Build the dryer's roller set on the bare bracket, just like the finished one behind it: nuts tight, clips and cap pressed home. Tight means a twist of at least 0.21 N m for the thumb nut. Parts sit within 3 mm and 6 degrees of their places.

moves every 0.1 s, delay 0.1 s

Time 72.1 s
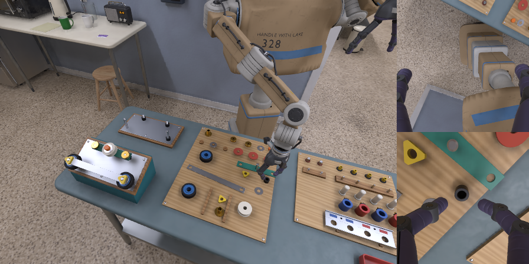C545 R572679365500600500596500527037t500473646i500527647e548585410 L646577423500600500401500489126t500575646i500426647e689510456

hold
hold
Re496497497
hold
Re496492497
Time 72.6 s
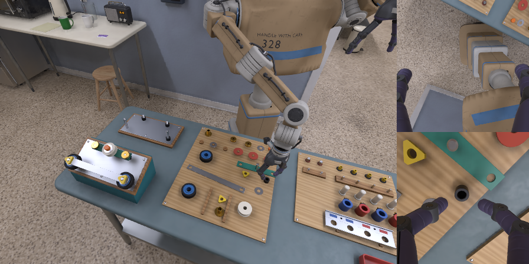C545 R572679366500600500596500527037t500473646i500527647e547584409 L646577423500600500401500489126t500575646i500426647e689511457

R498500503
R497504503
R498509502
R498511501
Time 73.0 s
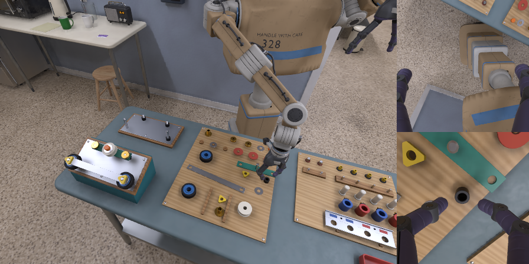C545 R572682366500600500596500527037t500473646i500527647e547584409 L646577423500600500401500489126t500575646i500426647e689511457

R499511502
R499510502
R499508502
hold
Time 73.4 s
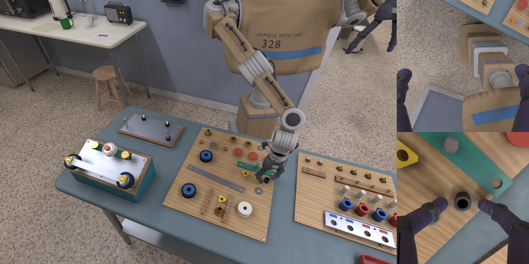C545 R572687366500600500596500527037t500473646i500527647e550590412 L646577423500600500401500489126t500575646i500426647e689511457

hold
hold
R498498502
Rt500505500i500494500
hold
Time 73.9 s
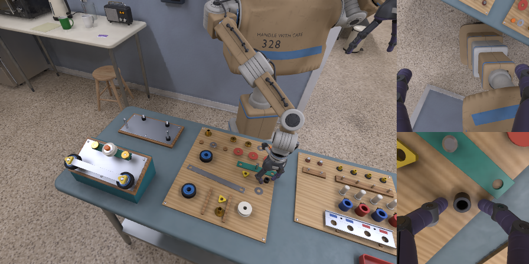C545 R572687365500600500596500527037t500473646i500527647e550590412 L646577423500600500401500489126t500575646i500426647e689511457

Rt500505500i500494500
R498498503t500505500i500494500
Rt500505500i500494500
Rt500505500i500494500
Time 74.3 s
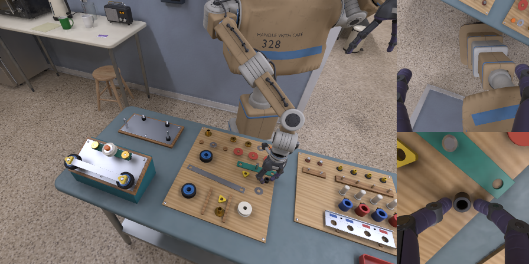C545 R572687365500600500596500527023t500480646i500519647e550590412 L646577423500600500401500489126t500575646i500426647e689511457

Rt500505500i500494499
Rt500502499i500496498
Rt500506497i500489495
Rt500511495i500482492
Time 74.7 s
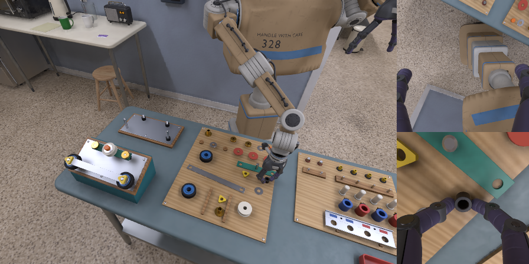C545 R572687365500600500596500527017t500482646i500516646e550590412 L646577423500600500401500489126t500575646i500426647e689511457

Rt500510496i500486494
Rt500505499i500492498
Ri500493498
Rt500505498
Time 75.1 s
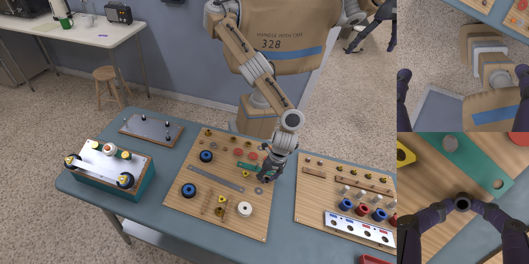C545 R572687365500600500596500527016t500483646i500516646e550590412 L646577423500600500401500489126t500575646i500426647e689511457

hold
hold
hold
R498495503
